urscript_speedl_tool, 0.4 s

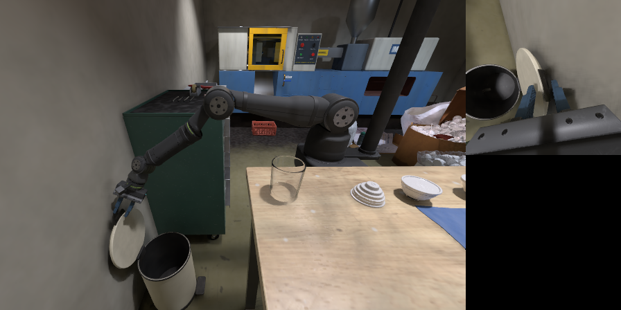R -464 569 541, -46 82 -35, -87 -50 -2, 34. Camera 1196, 0 48 88, 100 0 0

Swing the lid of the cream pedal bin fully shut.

speedl(in_tool([-0.011, -0.021, 0.031, 0.00, 0.00, 0.00]), a=5)
rq_move(176)
